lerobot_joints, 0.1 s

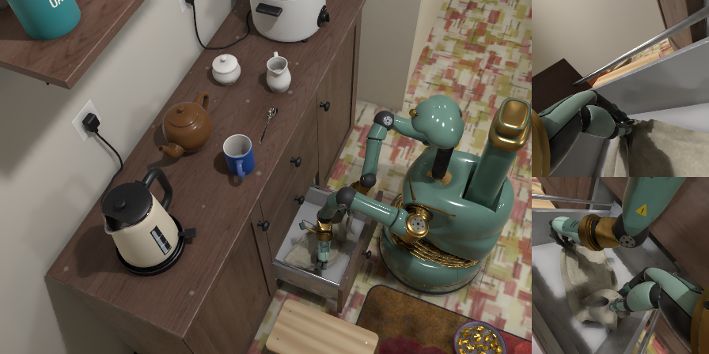R joints 115 -8 63 104 76 51 -70, 320 103 256, -21 10 -97, 95 24 -18, 0, tips 12 34 106, 17 41 105, 2 39 106. L joints 109 0 2 92 122 56 -1, 354 303 170, 10 23 -97, 56 -82 -13, 0, tips 13 -33 105, 19 -44 106, 3 -43 106. Torso joints 33. Camera 16 1059 2068, 30 -46 -84, -90 -42 -10
{"right_j1.pos": 115.2, "right_j2.pos": -8.5, "right_j3.pos": 62.6, "right_j4.pos": 104.4, "right_j5.pos": 76.2, "right_j6.pos": 51.3, "right_j7.pos": -69.7, "right_grip.pos": 0, "right_thumb_x.pos": 11.6, "right_thumb_y.pos": 33.9, "right_thumb_z.pos": 105.9, "right_index_x.pos": 17.3, "right_index_y.pos": 40.9, "right_index_z.pos": 105.1, "right_middle_x.pos": 2.4, "right_middle_y.pos": 39.2, "right_middle_z.pos": 106.4, "left_j1.pos": 108.6, "left_j2.pos": 0.1, "left_j3.pos": 2.5, "left_j4.pos": 91.6, "left_j5.pos": 122.4, "left_j6.pos": 55.9, "left_j7.pos": -0.8, "left_grip.pos": 0, "left_thumb_x.pos": 13.0, "left_thumb_y.pos": -33.1, "left_thumb_z.pos": 105.3, "left_index_x.pos": 18.7, "left_index_y.pos": -44.2, "left_index_z.pos": 106.1, "left_middle_x.pos": 3.2, "left_middle_y.pos": -42.6, "left_middle_z.pos": 105.7, "t1.pos": 32.9}

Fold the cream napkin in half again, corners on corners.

{"right_j1.pos": 115.6, "right_j2.pos": -8.1, "right_j3.pos": 62.5, "right_j4.pos": 105.1, "right_j5.pos": 74.9, "right_j6.pos": 51.4, "right_j7.pos": -68.1, "right_grip.pos": 0, "right_thumb_x.pos": 13.8, "right_thumb_y.pos": 48.9, "right_thumb_z.pos": 101.2, "right_index_x.pos": 16.5, "right_index_y.pos": 31.6, "right_index_z.pos": 101.4, "right_middle_x.pos": 3.6, "right_middle_y.pos": 34.0, "right_middle_z.pos": 103.6, "left_j1.pos": 112.5, "left_j2.pos": -5.5, "left_j3.pos": 0.2, "left_j4.pos": 100.8, "left_j5.pos": 113.9, "left_j6.pos": 51.1, "left_j7.pos": 2.9, "left_grip.pos": 1, "left_thumb_x.pos": 13.0, "left_thumb_y.pos": -42.7, "left_thumb_z.pos": 103.0, "left_index_x.pos": 17.4, "left_index_y.pos": -36.8, "left_index_z.pos": 103.7, "left_middle_x.pos": 3.4, "left_middle_y.pos": -40.4, "left_middle_z.pos": 104.4, "t1.pos": 32.9}
